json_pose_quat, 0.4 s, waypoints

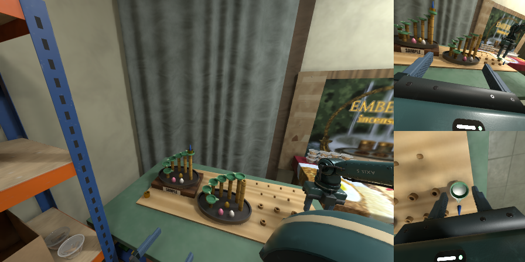R 127 -685 57, 1 0 -100, -83 -56 0, 54. L 344 -156 111, 33 -94 7, -94 -34 0, 110. Base. Head -38 18. Camera 103 -57 529, 75 -58 -31, -61 -79 0
{"right": {"position": [0.127, -0.685, 0.057], "rotation": [0.001, -0.883, 0.469, -0.003], "gripper": 0.054}, "left": {"position": [0.344, -0.156, 0.111], "rotation": [0.423, 0.558, -0.392, 0.597], "gripper": 0.110}, "base": [0.000, 0.000, 0.000], "head": [-0.662, 0.313]}

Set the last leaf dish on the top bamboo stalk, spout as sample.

{"right": {"position": [0.128, -0.684, 0.041]}}
